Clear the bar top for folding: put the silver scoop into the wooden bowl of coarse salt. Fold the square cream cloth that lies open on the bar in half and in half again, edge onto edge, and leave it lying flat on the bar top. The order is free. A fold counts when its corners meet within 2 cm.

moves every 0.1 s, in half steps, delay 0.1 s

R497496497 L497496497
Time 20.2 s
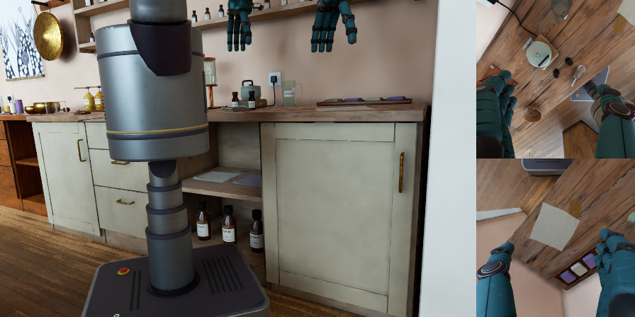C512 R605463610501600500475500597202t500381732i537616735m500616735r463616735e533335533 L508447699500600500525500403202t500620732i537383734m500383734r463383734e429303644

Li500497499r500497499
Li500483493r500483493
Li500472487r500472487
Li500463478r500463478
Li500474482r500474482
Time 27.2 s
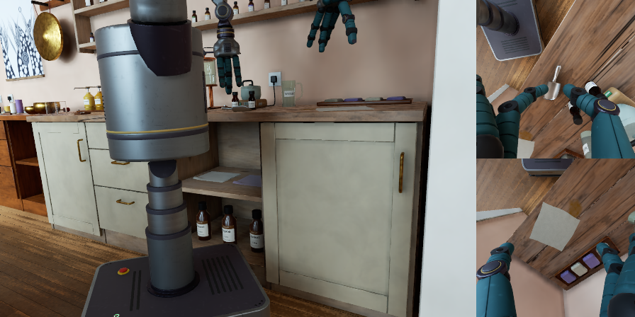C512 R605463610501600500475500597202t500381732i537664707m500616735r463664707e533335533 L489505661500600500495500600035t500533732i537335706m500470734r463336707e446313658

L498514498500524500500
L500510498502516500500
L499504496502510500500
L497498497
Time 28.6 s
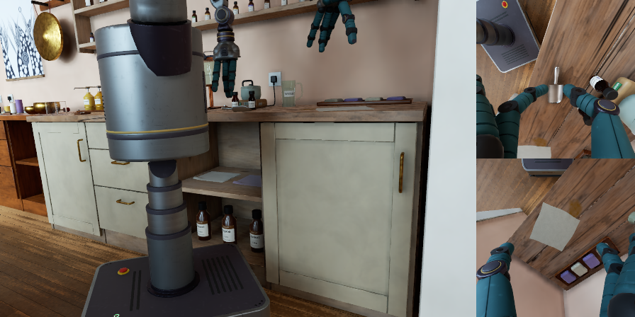C512 R605463610501600500475500597202t500381732i537664707m500616735r463664707e533335533 L489508661500600500513500599035t500533732i537335706m500470734r463336707e450316660

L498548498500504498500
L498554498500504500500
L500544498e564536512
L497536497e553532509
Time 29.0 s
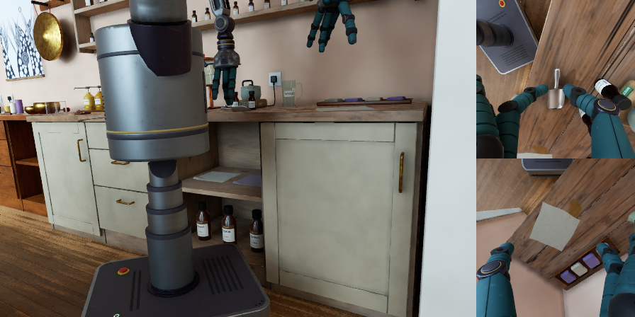C512 R605463610501600500475500597202t500381732i537664707m500616735r463664707e533335533 L489519661500600499515501599035t500533732i537335706m500470734r463336707e463323664

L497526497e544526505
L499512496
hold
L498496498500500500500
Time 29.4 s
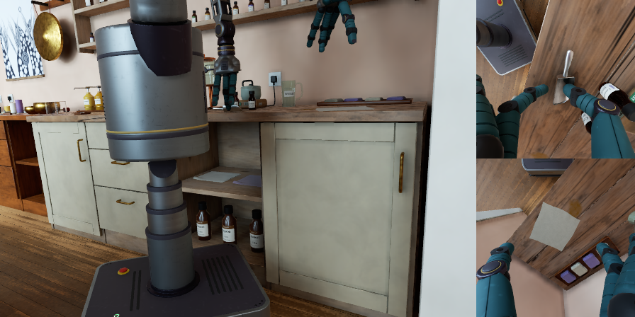C512 R605463610501600500475500597202t500381732i537664707m500616735r463664707e533335533 L489523661500600500515500599035t500533732i537335706m500470734r463336707e468327665

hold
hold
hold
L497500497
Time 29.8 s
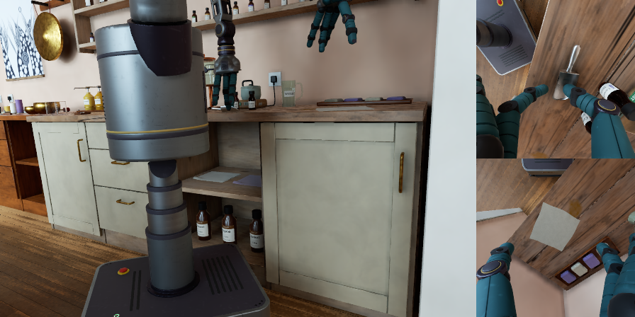C512 R605463610501600500475500597202t500381732i537664707m500616735r463664707e533335533 L489523661500600500515500599035t500533732i537335706m500470734r463336707e468326664

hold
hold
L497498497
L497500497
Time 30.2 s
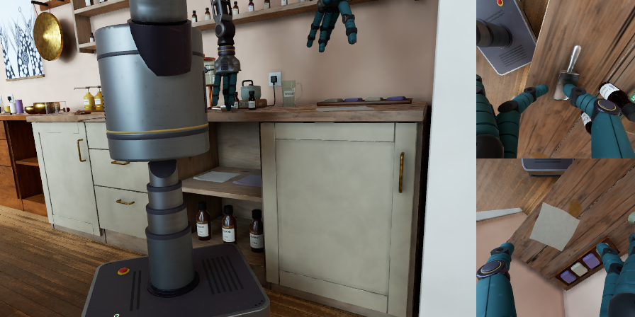C512 R605463610501600500475500597202t500381732i537664707m500616735r463664707e533335533 L489523661500600500515500599035t500533732i537335706m500470734r463336707e468327665

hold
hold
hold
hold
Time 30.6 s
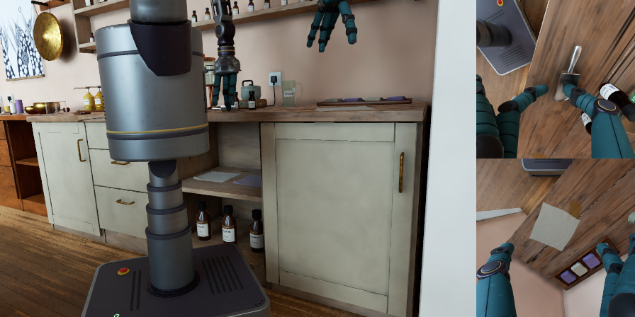C512 R605463610501600500475500597202t500381732i537664707m500616735r463664707e533335533 L489524661500600500515500599035t500533732i537335706m500470734r463336707e468327665

L497476497e481488496
L498454498e450472497
L490442502500502500500e430466497
L479446509500504500500e426470500
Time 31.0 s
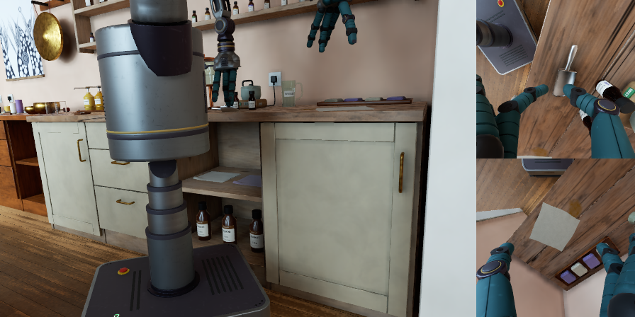C512 R605463610501600500475500597202t500381732i537664707m500616735r463664707e533335533 L488516661500600500515500599035t500533732i537335706m500470734r463336707e459321663

L459466526500508498500
L440490542500510500500
L440514542498508500500
L456528530500506500500
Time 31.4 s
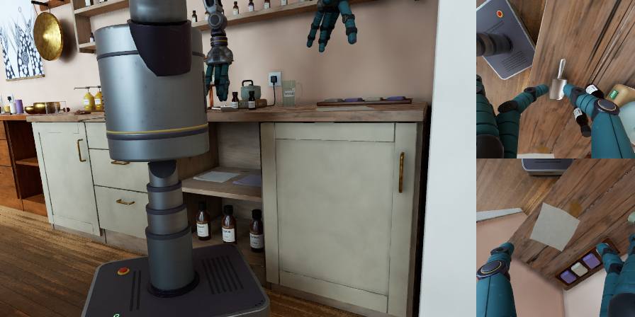C512 R605463610501600500475500597202t500381732i537664707m500616735r463664707e533335533 L478513669501600500522500598035t500533732i537335706m500470734r463336707e447319665

L474536514
L492536502
L500530498502500502500
L501524496
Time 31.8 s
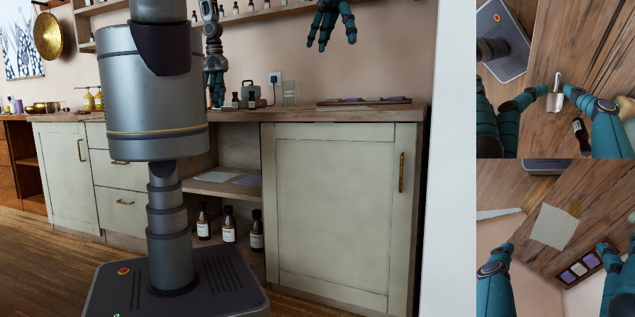C512 R605463610501600500475500597202t500381732i537664707m500616735r463664707e533335533 L475521671501600499523501597035t500533732i537335706m500470734r463336707e453323668

L499512496e523516509
L498500498e516506500
Le510502498
L499496496500500500500
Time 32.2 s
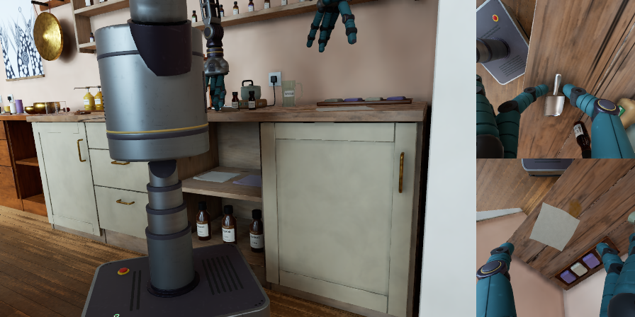C512 R605463610501600500475500597202t500381732i537664707m500616735r463664707e533335533 L475523671500600500524500597035t500533732i537335706m500470734r463336707e458326670

hold
hold
hold
hold
L497500497
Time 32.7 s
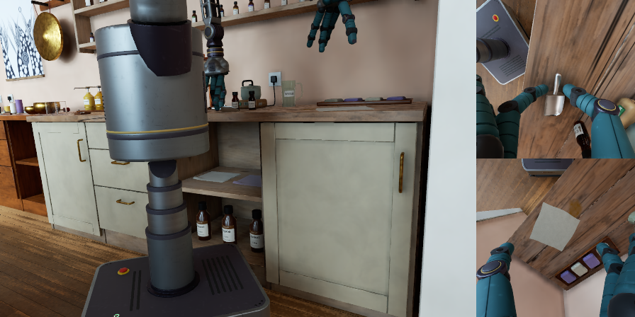C512 R605463610501600500475500597202t500381732i537664707m500616735r463664707e533335533 L475523671500600500524500597035t500533732i537335706m500470734r463336707e459326669

hold
L497500497
hold
L497500497
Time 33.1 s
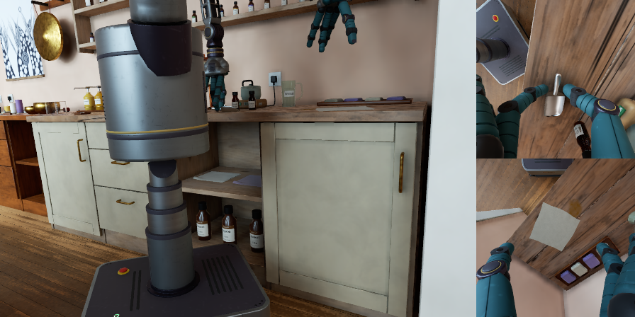C512 R605463610501600500475500597202t500381732i537664707m500616735r463664707e533335533 L475524671500600500524500597035t500533732i537335706m500470734r463336707e458326670

hold
hold
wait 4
L497500497
hold
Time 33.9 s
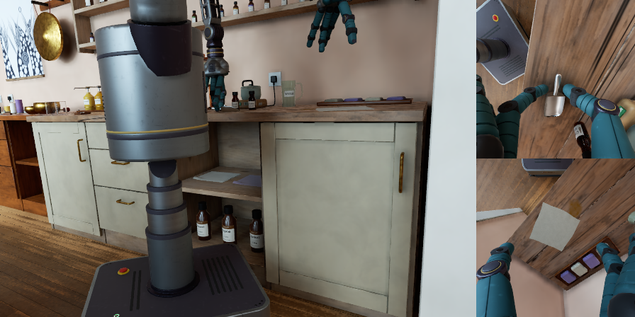C512 R605463610501600500475500597202t500381732i537664707m500616735r463664707e533335533 L475524671500600500524500597035t500533732i537335706m500470734r463336707e458327670

L499500496
hold
hold
L498498498
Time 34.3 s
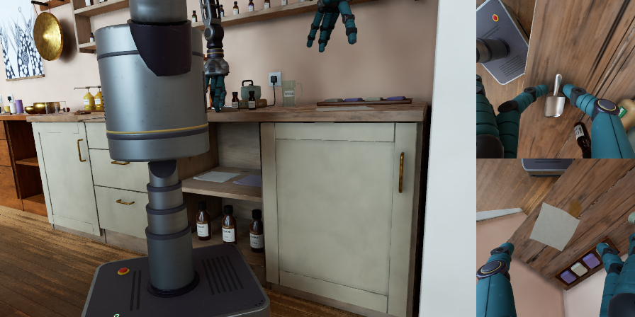C512 R605463610501600500475500597202t500381732i537664707m500616735r463664707e533335533 L475525671500600500524500597035t500533732i537335706m500470734r463336707e458327671

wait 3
L497498497
hold
L497500497
hold
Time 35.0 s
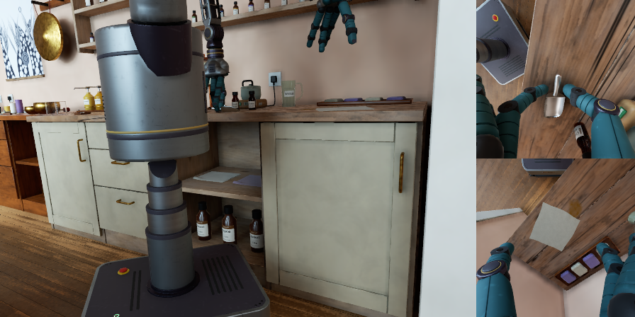C512 R605463610501600500475500597202t500381732i537664707m500616735r463664707e533335533 L475525671500600500524500597035t500533732i537335706m500470734r463336707e458327671

L499500496
hold
hold
Lt500495500m500504500
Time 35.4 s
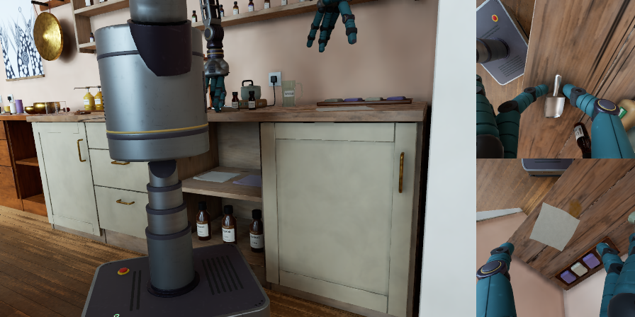C512 R605463610501600500475500597202t500381732i537664707m500616735r463664707e533335533 L475525671500600500524500597035t500533732i537335706m500470734r463336707e457328672

L497500497
Lm500505500
Lt500495500m500505500
Lt500495500m500505500
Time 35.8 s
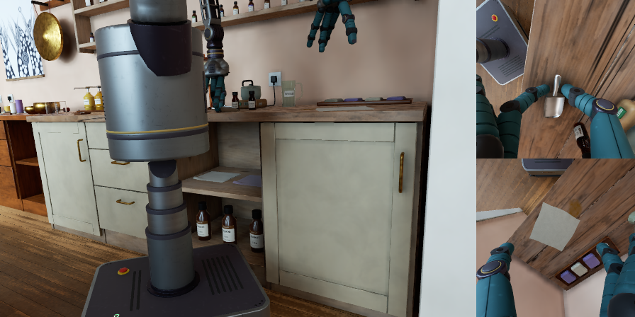C512 R605463610501600500475500597202t500381732i537664707m500616735r463664707e533335533 L475525671500600500524500597025t500528732i537335706m500475734r463336707e457328672

Lt500495500m500505500
Lt500495500m500505500
Lt500495500m500505500
Lt500495500m500505500
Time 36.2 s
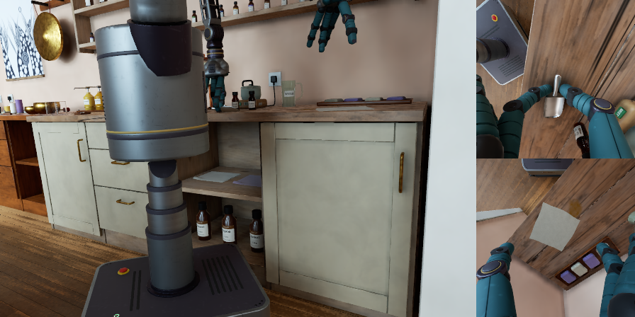C512 R605463610501600500475500597202t500381732i537664707m500616735r463664707e533335533 L475525671500600500524500597014t500523732i537335706m500481734r463336707e457328672

Lt500495500m500505500
Lt500495500m500505500
Lt500495498i500501501m500508497r500501501
Lt500485493i500505505m500523488r500505504
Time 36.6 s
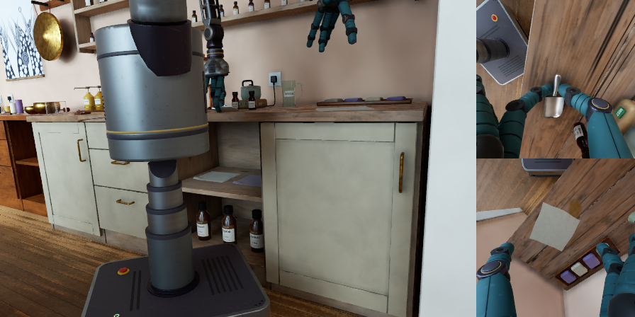C512 R605463610501600500475500597202t500381732i537664707m500616735r463664707e533335533 L475525671500600500524500597008t500521732i537336706m500484735r463336707e457328672

Lt500476488i500510509m500537480r500510508
Lt500474487i500511509m500540478r500510508
Lt500474488i500510508m500540478r500510508
Lt500477490i500510508m500538480r500510507
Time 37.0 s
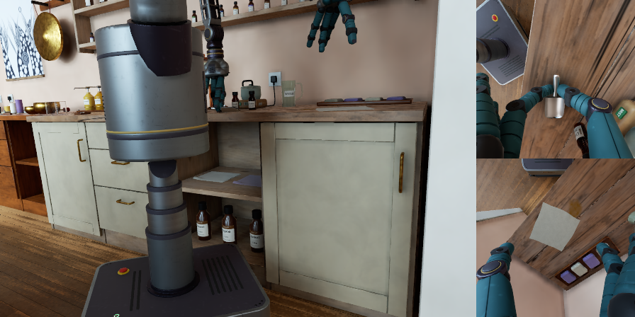C512 R605463610501600500475500597202t500381732i537664707m500616735r463664707e533335533 L475525671500600500524500597004t500518730i537346715m500485734r463346715e457328672

Lt500482493i500510507m500531485r500511507
Lt500487495i500511507m500524489r500511507
Lt500490497i500510506m500519492r500511507
L497496497t500488495i500509505m500521490r500511506
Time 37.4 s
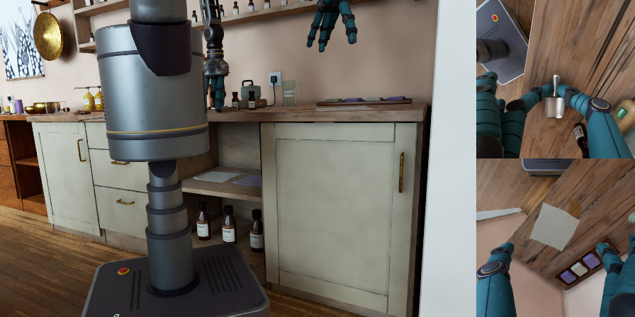C512 R605463610501600500475500597202t500381732i537664707m500616735r463664707e533335533 L475525671500600500524500597005t500518731i537359724m500485734r463360724e457328672

L497482497t500487495i500508504m500524489r500510505e505488487
L500466498t500485494i500506503m500526488r500507503e493476477
L499456496t500486494i500506503m500524489r500508503e467472483
L495446495t500484493i500505502m500528486
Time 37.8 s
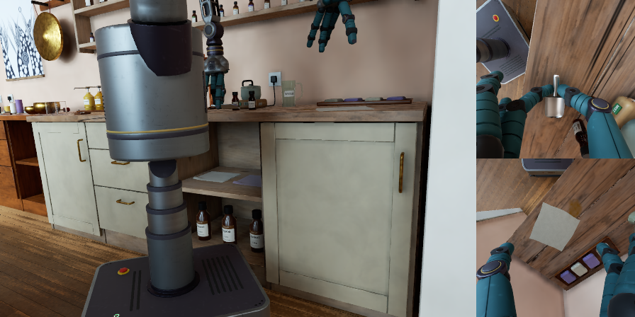C512 R605463610501600500475500597202t500381732i537664707m500616735r463664707e533335533 L475520671501600500524500597005t500518731i537368729m500485734r463371730e456324669

L493434497t500480491m500533483
L488418501t500478490i500503501m500537480
L479406505t500475488i500503501m500541477
L464406512498496500500i500503501
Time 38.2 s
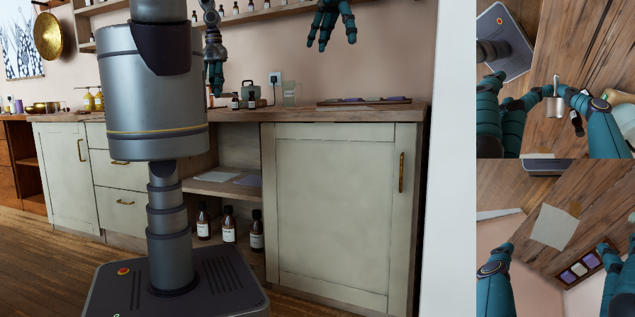C512 R605463610501600500475500597202t500381732i537664707m500616735r463664707e533335533 L473505672500600501524499597005t500518731i537373731m500485734r463376732e439315662

L447414520497492503500
L429438532495486505500
L413464542495480507500
L404486546496474509500
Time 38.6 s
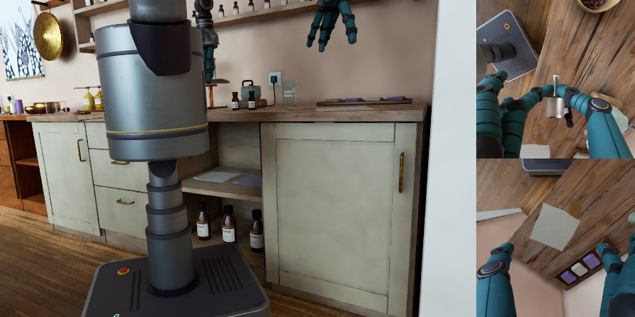C512 R605463610501600500475500597202t500381732i537664707m500616735r463664707e533335533 L458489679498600499514502599004t500517730i537376732m500485734r463376732e419303646

L400494547496474511500
L398496547497474513500
L399496545499474513500
L400496547501474514500
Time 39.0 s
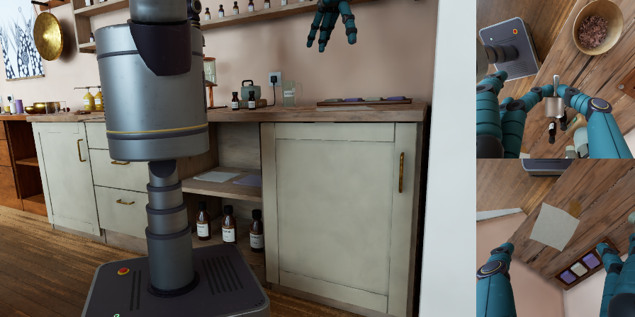C512 R605463610501600500475500597202t500381732i537664707m500616735r463664707e533335533 L440488688493600494497505600004t500517730i537376732m500485734r463376732e417304646

L398496547501474514500
L400498547501474514500
L399500545502474516500
L401508544502474516500
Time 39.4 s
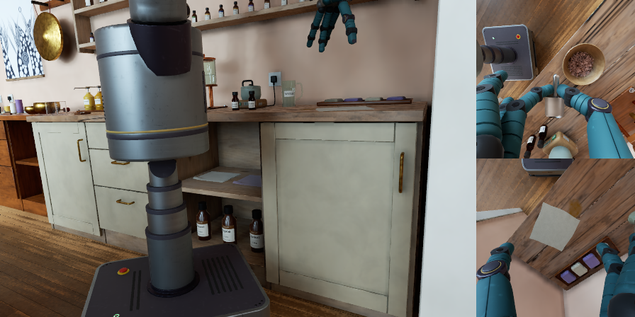C512 R605463610501600500475500597202t500381732i537664707m500616735r463664707e533335533 L416489699486599491474505596004t500517730i537376732m500485734r463376732e416307651

L403518544502474516500
L413534540503476516500
L425548533503478516500
L446548522505482513500
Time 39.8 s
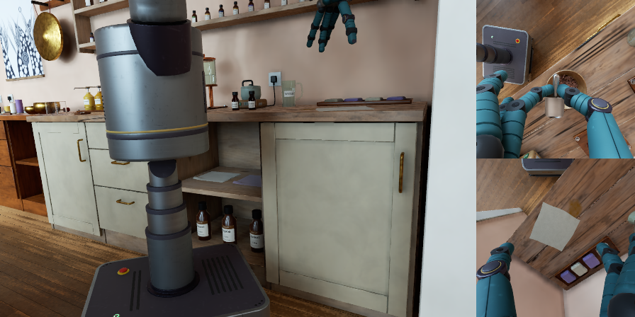C512 R605463610501600500475500597202t500381732i537664707m500616735r463664707e533335533 L398496707479597487456503590004t500517730i537376732m500485734r463376732e416314664

L462536515506488509500
L479518507506494507500
Lt500476489m500542476
hold
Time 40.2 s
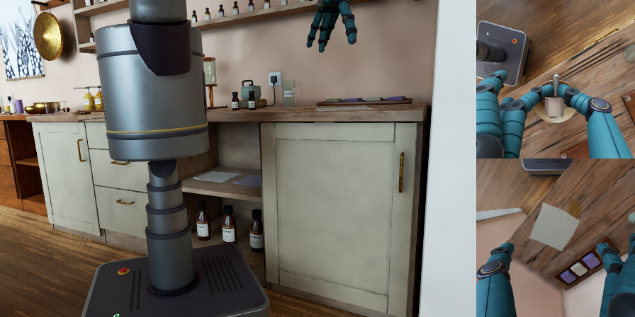C512 R605463610501600500475500597202t500381732i537664707m500616735r463664707e533335533 L393502710476596487450500587004t500517730i537376732m500485734r463376732e418319669

hold
L491512498
R498496498 L485526499
L487532499
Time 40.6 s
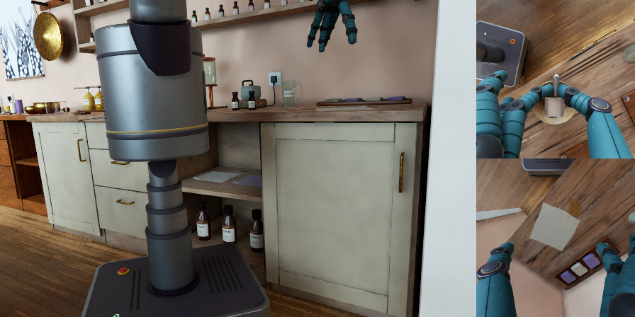C512 R605463610501600500475500597202t500381732i537664707m500616735r463664707e533335533 L392504710475596487451499587004t500517730i537376732m500485734r463376732e418319670

L496526499
L499520496
L499512496
L499504496
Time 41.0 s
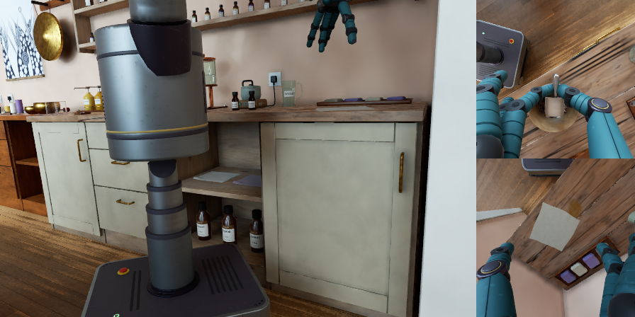C512 R605463610501600500475500597202t500381732i537664707m500616735r463664707e533335533 L391510710475596487451499587004t500517730i537376732m500485734r463376732e419324675

hold
hold
hold
hold
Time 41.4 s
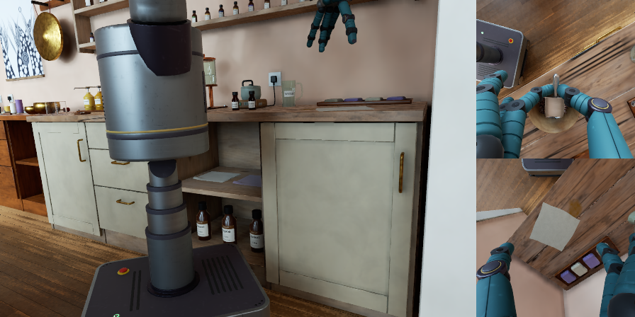C512 R605463610501600500475500597202t500381732i537664707m500616735r463664707e533335533 L391510710475596488451499587004t500517730i537376732m500485734r463376732e419324676

hold
hold
hold
hold
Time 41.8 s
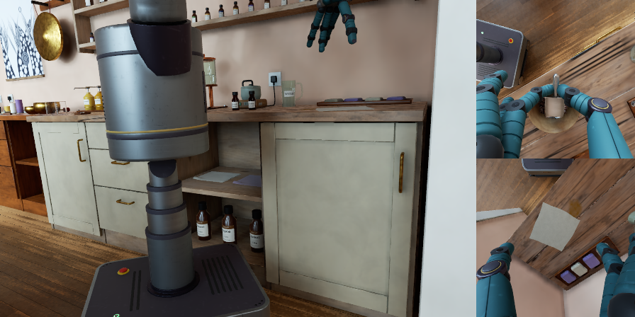C512 R605463610501600500475500597202t500381732i537664707m500616735r463664707e533335533 L391510710475596488451499587004t500517730i537376732m500485734r463376732e419324676

hold
hold
hold
hold
